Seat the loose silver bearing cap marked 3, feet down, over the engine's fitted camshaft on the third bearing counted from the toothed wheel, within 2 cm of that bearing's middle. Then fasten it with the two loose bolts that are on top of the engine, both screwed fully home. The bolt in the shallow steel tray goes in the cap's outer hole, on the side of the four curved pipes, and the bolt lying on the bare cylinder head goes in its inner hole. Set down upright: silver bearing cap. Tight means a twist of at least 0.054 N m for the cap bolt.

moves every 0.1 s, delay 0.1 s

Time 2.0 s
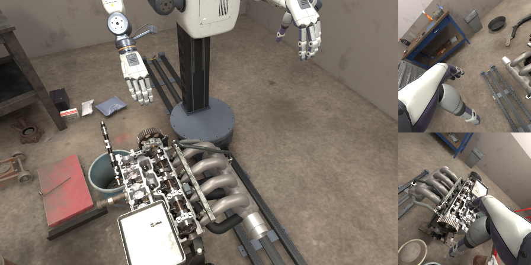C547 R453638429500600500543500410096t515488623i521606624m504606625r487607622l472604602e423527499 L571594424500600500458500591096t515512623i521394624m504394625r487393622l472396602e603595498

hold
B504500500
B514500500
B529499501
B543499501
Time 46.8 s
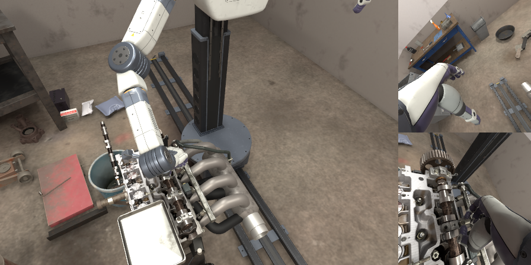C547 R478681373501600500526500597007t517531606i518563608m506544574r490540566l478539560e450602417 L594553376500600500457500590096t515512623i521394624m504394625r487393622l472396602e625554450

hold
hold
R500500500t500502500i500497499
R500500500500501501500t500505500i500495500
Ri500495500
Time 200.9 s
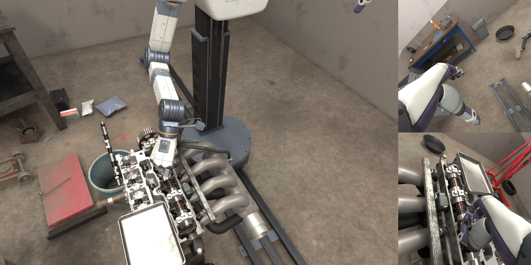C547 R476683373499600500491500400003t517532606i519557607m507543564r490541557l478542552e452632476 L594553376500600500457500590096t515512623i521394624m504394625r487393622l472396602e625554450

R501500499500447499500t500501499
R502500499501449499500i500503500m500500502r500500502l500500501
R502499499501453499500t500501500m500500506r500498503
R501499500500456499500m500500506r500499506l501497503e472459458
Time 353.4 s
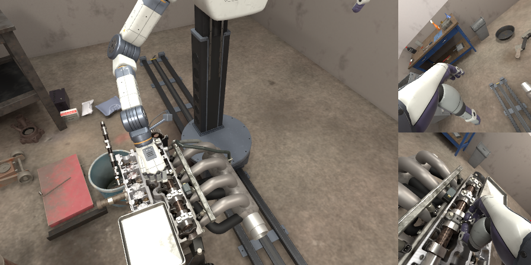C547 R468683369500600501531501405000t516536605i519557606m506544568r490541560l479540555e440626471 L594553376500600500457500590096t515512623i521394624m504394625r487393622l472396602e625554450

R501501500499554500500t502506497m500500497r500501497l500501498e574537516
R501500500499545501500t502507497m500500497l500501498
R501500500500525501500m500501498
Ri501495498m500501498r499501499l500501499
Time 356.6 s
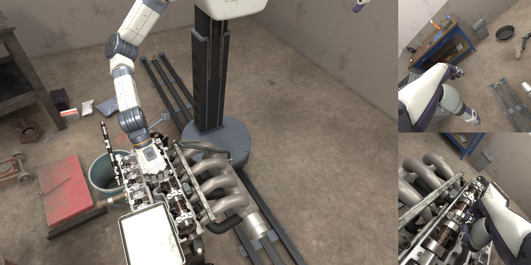C547 R468683369501600501539501408000t516536606i519556608m507544572r490541564l479539558e434621468 L594553376500600500457500590096t515512623i521394624m504394625r487393622l472396602e625554450

R499501500499553501500i501494497m500500497r500500497l500500498
R500501501500554501500t502505498m500500497r500500497l500500498e573536516
R500501501499546501500i501493496m500500497r500500497l501501498
R500501500499525501500t503506497i502492495m500500497r500500497l501501498
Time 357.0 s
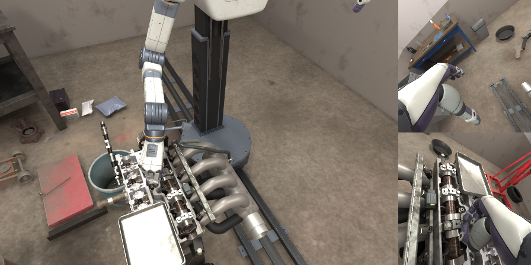C547 R468683369501600500470501405000t515536606i519556608m507544569r490540561l479540555e461636474 L594553376500600500457500590096t515512623i521394624m504394625r487393622l472396602e625554450

R501501500500509501500
Rt504507497m500500497r500501497l500500498
hold
Rt502504499i500495498m500500499r500500499l500500499
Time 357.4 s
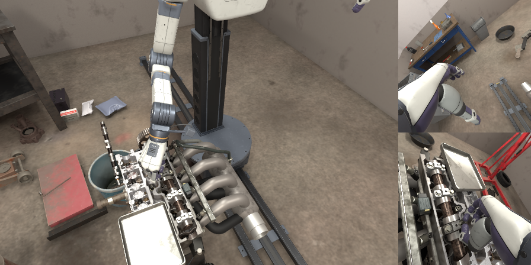C547 R467683369500600501463501407000t515536606i520556608m507544565r490541557l479540552e464637474 L594553376500600500457500590096t515512623i521394624m504394625r487393622l472396602e625554450

R502501499499500500500t500501500i500499500m500500501r500499501l500500501
R502501499499490500500t500498500i500502500m500500502
R501501499499470500500t500496501i500503500r500500501
R500501498500454500500t501496501
R500500498500449500500t501498501
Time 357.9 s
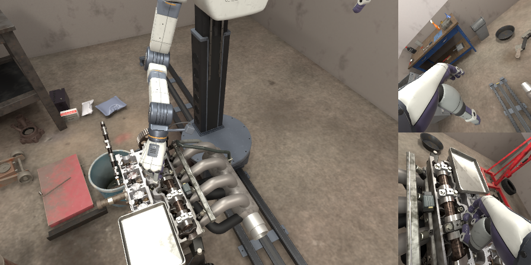C547 R468683369500600500490500401002t514534605i519558608m507544567r490540559l478540553e449631473 L594553376500600500457500590096t515512623i521394624m504394625r487393622l472396602e625554450

R500499499500451499500t501499500
R500499499500454499500
R500499499500456499500
R500499498500456499500t500501500
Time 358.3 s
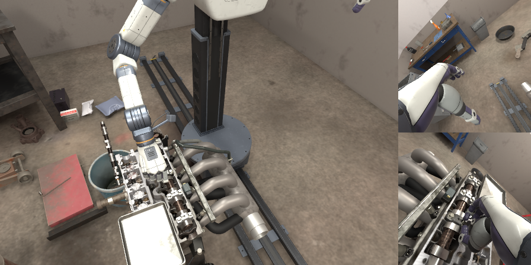C547 R468683369499600501556501417004t515533606i519559608m507544567r490540559l478540553e427613460 L594553376500600500457500590096t515512623i521394624m504394625r487393622l472396602e625554450

R500500498500455498500
R501499499499461498500
R501499501499478499500
Ri501499499
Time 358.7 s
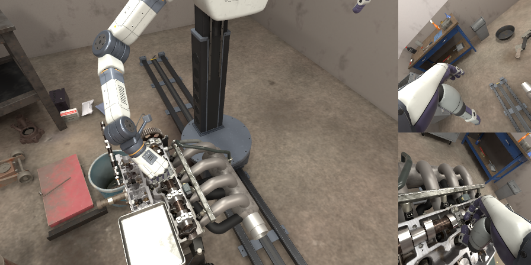C547 R468683368500600500592500460003t515534606i519560609m507544567r490540559l478540553e427609449 L594553376500600500457500590096t515512623i521394624m504394625r487393622l472396602e625554450

hold
Ri501498499
Rt502504501i499498499m500500507r500500507l500499506
hold
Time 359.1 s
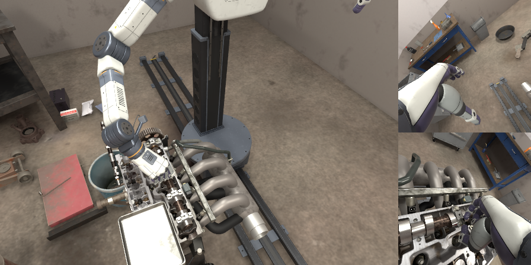C547 R468683368500600500593500462004t515534606i519561609m507544567r490540559l478540554e428609449 L594553376500600500457500590096t515512623i521394624m504394625r487393622l472396602e625554450

Rt502504500i499499499
R501500502500501500500t502499499i501498499
R501501501500510500500t502501498i501495498m500500499r500500499l501500499
R501501502500528500500m500500497r500500497l501500498e494505522
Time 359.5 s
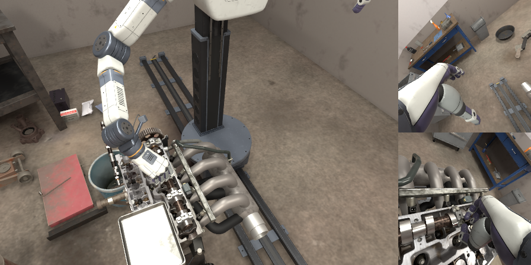C547 R468683368500600500592500461002t517535606i518561608m507544574r490540566l478539559e427609450 L594553376500600500457500590096t515512623i521394624m504394625r487393622l472396602e625554450

R501501502500542500500t501503498l501500497e504520538
R501500503500548500500t501503499m500500497r500500497e515531544
R500500501499549500500i500498499m500500498r500501498l500501498
R500500500499551501500t501503499m500500498e541540538
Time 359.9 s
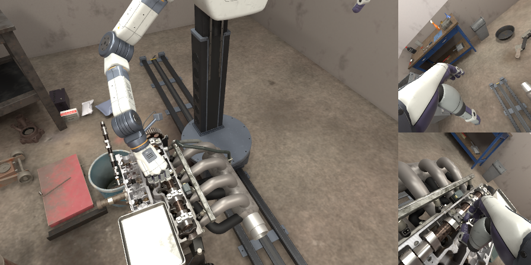C547 R468683369500600501556501417000t517536605i519557607m507544570r490540562l479539556e432619465 L594553376500600500457500590096t515512623i521394624m504394625r487393622l472396602e625554450

R499500500499552501500t501504499i501496498m500500498r499501498l500501498
R500500500499554500500m500500498
R500500500499554501500t501505499i501495498m500500497r500501498l500501498e573532512
R500500500499539501500t502506498i501494497r500501498
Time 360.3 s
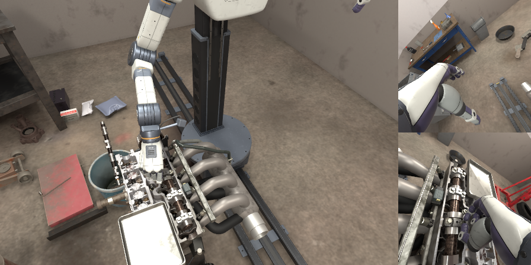C547 R468683369501600501487501401000t516536605i519557607m507544567r490541560l479541554e457635474 L594553376500600500457500590096t515512623i521394624m504394625r487393622l472396602e625554450

R500500499499518501500m500501498r500501498l500501498
R500500499t504507497i501493496m500501498r500501498
R501500499
Rt504506498i501494497m500500498r500501498l500500499
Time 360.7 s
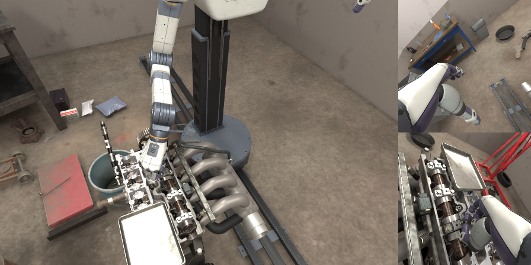C547 R468683370500600501463501407000t515537605i519557607m507545565r490542558l478542552e463636474 L594553376500600500457500590096t515512623i521394624m504394625r487393622l472396602e625554450

Rt502502499i501497499m499500500r499500500
R501500499499499500500t500499500i500501500m500500501r500499501l500500501
R501500498499483500500t500497500i500502500l500500501
R501500498499462500500r500500501
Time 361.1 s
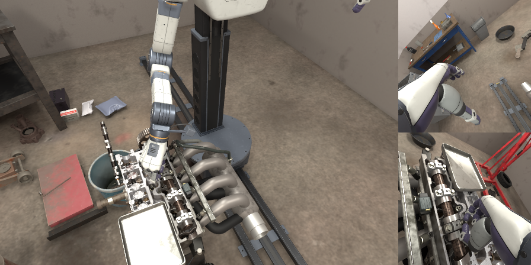C547 R468683369500600501472501404000t514536605i519558607m507545565r490542558l478542553e460635474 L594553376500600500457500590096t515512623i521394624m504394625r487393622l472396602e625554450

R500500498499451500500t501498501
R499500498499449499500
R500499498500452499500
R499499498500455499500e457457464
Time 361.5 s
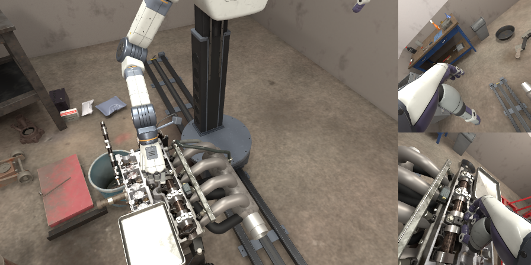C547 R468684369499600501548501412003t515534606i519559607m507545565r490542558l478542553e432619466 L594553376500600500457500590096t515512623i521394624m504394625r487393622l472396602e625554450

R500499498500456499500
R500499498499455499500
R501498499499455499500
R502498500499468498500
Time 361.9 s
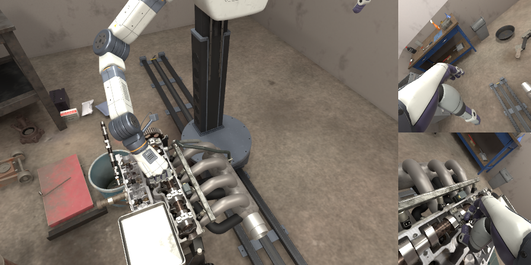C547 R468683368499600500587501451003t515534606i518560608m507545565r490542558l478542553e426609452 L594553376500600500457500590096t515512623i521394624m504394625r487393622l472396602e625554450

R501499501500486499500t500501500
hold
R501500502
R501500502500500500500t503502501i500496500m499499509r500498508l501497507
